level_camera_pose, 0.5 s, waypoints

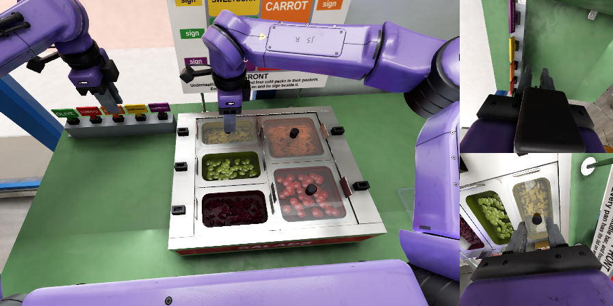R -2 420 363, 0 100 0, -5 0 100, 41. L -291 389 388, 0 100 1, 7 1 -100, 21. Base. Head -4 58. Camera 1361, 0 85 53, 100 0 0
R500605341500600500495500600041 L427597347500600501507501400021 B500500500 E500500

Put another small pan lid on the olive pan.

R545599325500600500549500587041
